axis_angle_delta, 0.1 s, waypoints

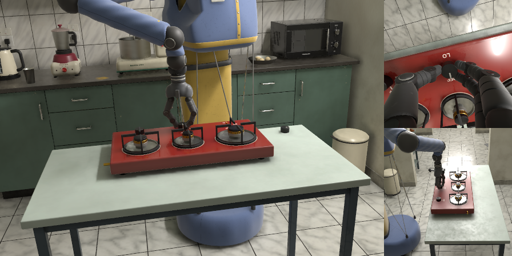R 503 -411 88, 2 1 -100, 50 86 2, 26, tips 0 -24 176, 15 24 177, -15 24 178. Base. Camera 1953 -950 632, -87 35 -34, 39 92 -5

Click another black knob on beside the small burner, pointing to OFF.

position: 0.0 0.0 -0.3; rotation: -0.28 0.96 0.00 0.2; gripper: 1.2; thumb: 0.0 1.7 -0.6; index: 0.0 -1.4 -0.4; middle: 0.0 -1.5 -0.5
base: 0.0 0.0 0.0
